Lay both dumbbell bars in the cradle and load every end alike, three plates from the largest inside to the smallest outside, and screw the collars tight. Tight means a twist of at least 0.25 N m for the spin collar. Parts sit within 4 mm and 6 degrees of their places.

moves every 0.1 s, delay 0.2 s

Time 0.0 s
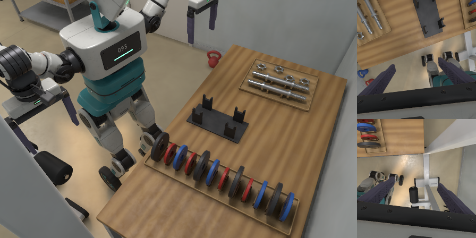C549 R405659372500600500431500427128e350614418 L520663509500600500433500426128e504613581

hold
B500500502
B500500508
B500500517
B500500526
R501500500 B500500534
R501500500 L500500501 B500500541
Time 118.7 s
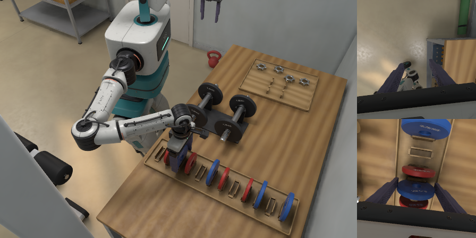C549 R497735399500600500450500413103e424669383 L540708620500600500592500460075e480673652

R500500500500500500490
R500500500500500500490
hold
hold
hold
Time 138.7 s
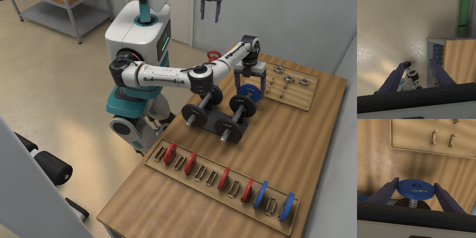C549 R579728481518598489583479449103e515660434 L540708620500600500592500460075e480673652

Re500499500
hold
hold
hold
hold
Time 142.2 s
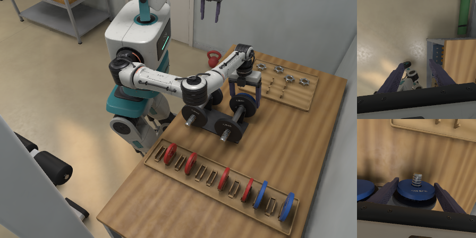C549 R571728467518598489583479449103e509660419 L540708620500600500592500460075e479672652

R497497496e498499496
R498497497e498499497
Re499498499
R500498499
hold
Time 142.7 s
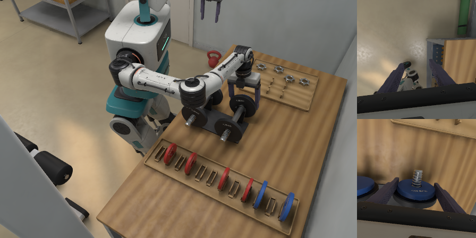C549 R570728466518598489584479449103e508660418 L540708620500600500592500460075e480673652

hold
R500500500500500500514
R500500500500500500513
R500499499
hold
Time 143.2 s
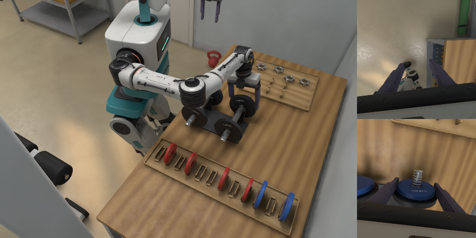C549 R571728465518598490583479449116e508660418 L540708620500600500592500460075e480672652

hold
hold
hold
hold
hold
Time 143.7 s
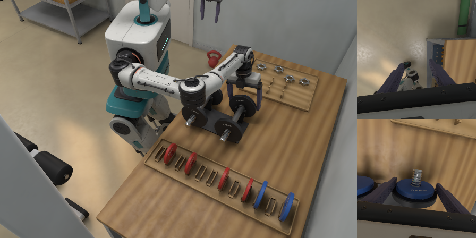C549 R571728465518598489584479449116e508660418 L540708620500600500592500460075e480672652

hold
hold
hold
hold
hold
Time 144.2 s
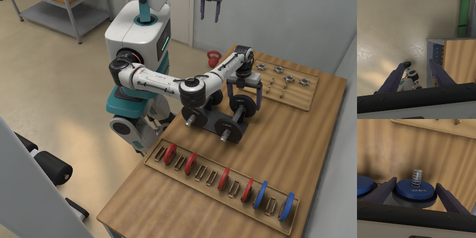C549 R571728465518598489584479449116e508660418 L540708620500600500592500460075e480672652

R499494502
R498487503
R497480504
R497477504
R498472503
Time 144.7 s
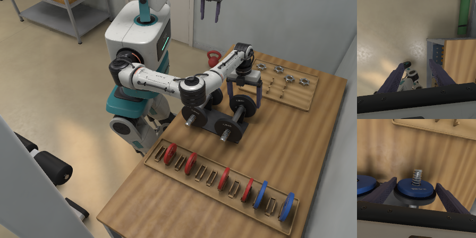C549 R570723466518598490584480449116e507657418 L540708620500600500592500460075e480672652

R497466503
R495463502e497479504
R494465499500501500505
R494475488501506498500
R495487476503511496500
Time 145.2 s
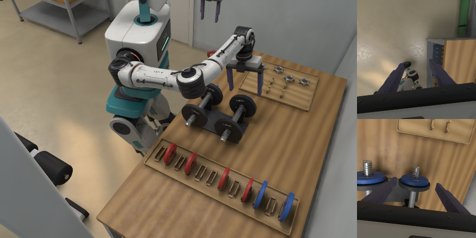C549 R567705467518598489583479449116e506648419 L540708620500600500592500460075e480672652

R495495466504515496500
R495500460504517495497
R496502458504517495500e475504471
R497502458504517495500
R498502459504517495500
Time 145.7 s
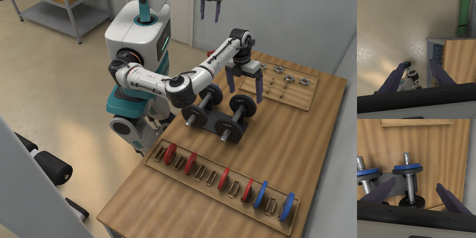C549 R564702449524597490564477426118e495649405 L540708620500600500592500460075e480673652

R498503458504516495500
R497502458504516495500
R496502458504517495500
R497502459504517495500e476505485
R497502460504517495500e477504487
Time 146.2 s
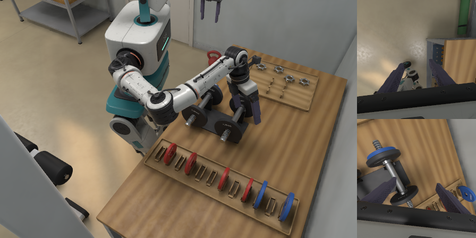C549 R563703425530595490534479408118e481654393 L540708620500600500592500460075e480673652

R496502459503517495500e478506487
R495503459503517495500e478507488
R495503458504517495500e478507490
R496502458504516495500e479507492
R496501458504516495500
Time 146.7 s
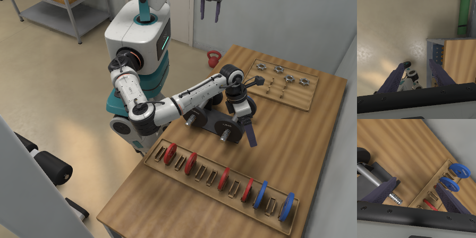C549 R560705403535592486500485401118e468657386 L540708620500600500592500460075e479672652

R497501458504517494500
R496502457504517495500
R496503457503517495500
R497505461503517495500
R498507464503516495500
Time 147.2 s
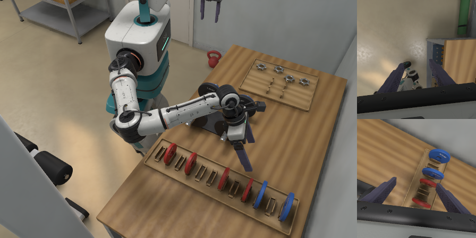C549 R558706379539590481468494406118e459661383 L540708620500600500592500460075e480673652

R501512471502511496500
R503519478502506498500
R507524485501503499500e503503500
R511528491e507503501
R513530494
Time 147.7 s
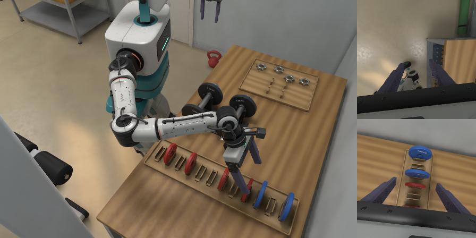C549 R559714364540589478451501413118e457664382 L540708620500600500592500460075e479672652

R512530494
R509526495
R507521496
R506515498
R505511498
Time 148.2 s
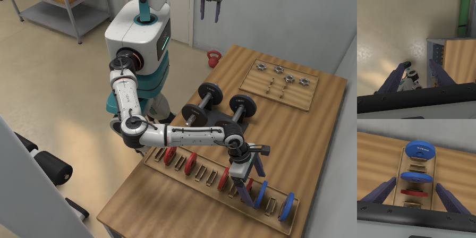C549 R564730361540589478450501413118e463668383 L540708620500600500592500460075e479672652

R505510497
R505509498
R503506499
hold
hold
